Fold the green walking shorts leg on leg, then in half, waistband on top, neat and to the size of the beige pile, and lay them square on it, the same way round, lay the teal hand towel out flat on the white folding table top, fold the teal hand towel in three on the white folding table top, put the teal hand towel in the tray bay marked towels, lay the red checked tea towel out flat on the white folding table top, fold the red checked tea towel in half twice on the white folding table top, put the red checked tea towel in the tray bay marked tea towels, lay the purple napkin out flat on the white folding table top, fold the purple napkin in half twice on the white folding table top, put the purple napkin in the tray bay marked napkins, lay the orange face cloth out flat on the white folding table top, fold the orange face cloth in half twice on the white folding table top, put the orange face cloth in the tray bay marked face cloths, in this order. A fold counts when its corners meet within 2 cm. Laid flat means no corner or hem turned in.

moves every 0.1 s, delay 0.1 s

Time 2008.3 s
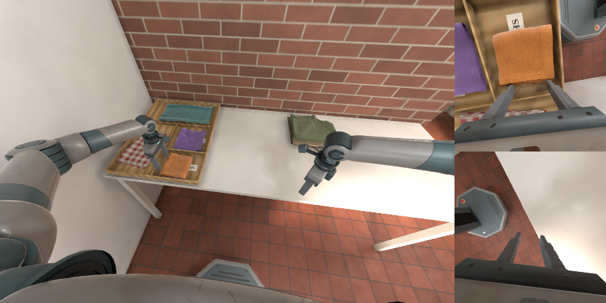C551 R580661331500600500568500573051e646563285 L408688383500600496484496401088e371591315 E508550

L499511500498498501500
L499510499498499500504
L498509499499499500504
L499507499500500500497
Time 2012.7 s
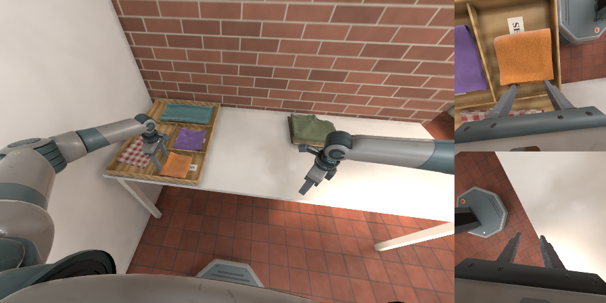C551 R580660331500600500568500573051e646563285 L409684382500600497487497401076e369589314 E508550

L518492485502500499488
L518496482
L518498479501500500488
L518499477
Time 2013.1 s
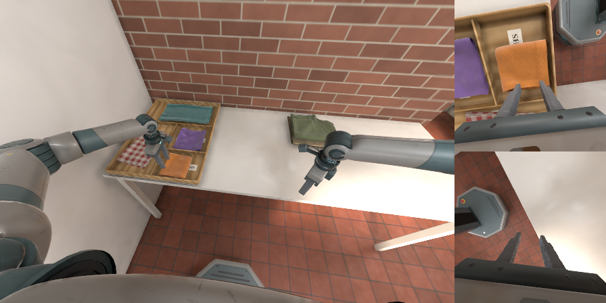C551 R580660331500600500568500573051e646563285 L416681377500600500487500401039e366588312 E508550

L517499477500500500494
L516499479
L513498482
L508498487
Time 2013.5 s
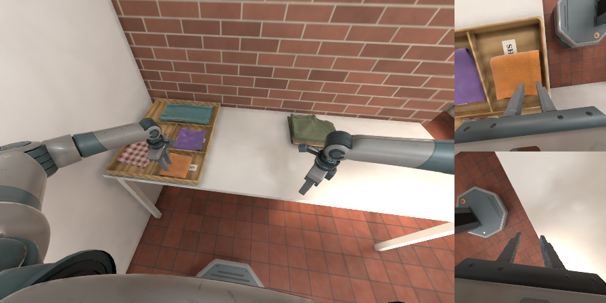C551 R580660331500600500568500573051e646563285 L420681371500600500487500401033e365589311 E508550

hold
hold
hold
hold
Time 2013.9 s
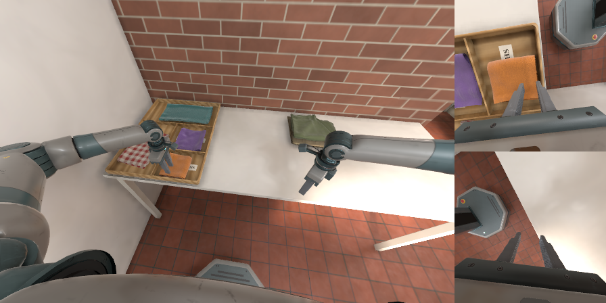C551 R580660331500600500568500573051e646563285 L422681368500600500487500401033e365589310 E508550

hold
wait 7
R501495498500500500507 L500491499500500500508
R501491496500500500519 L500483499500500500521
R503486494 L497472497
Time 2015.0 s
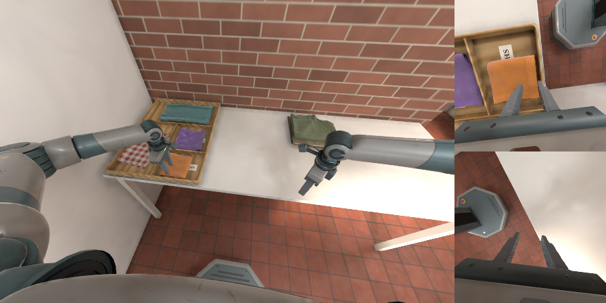C551 R580659331500600500568500573070e646563285 L422679368500600500487500401054e364588310 E508550

R504483491500500500513 L494465495500500500514
R504481490 L493461491
R504481489500500500510 L493459489500500500513
R504481489 L491459487
